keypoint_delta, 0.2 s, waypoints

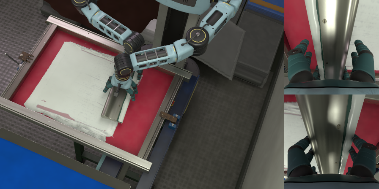R 72 1699 1018, -4 100 -1, 96 4 -28, 87, tips 19 -50 131, 19 53 131, -19 53 131, -19 -51 132. L 39 1684 906, -2 100 1, -96 -2 28, 112, tips 19 64 132, 19 -64 131, -19 -64 131, -19 64 132. Camera 1778, 7 88 47, 100 -8 0

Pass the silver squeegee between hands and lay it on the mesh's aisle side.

R501499501512500494484499502t500534497i500445489m500444489r500552490 L508465497500501500500501499t500500500i500500500m500499500r500500500
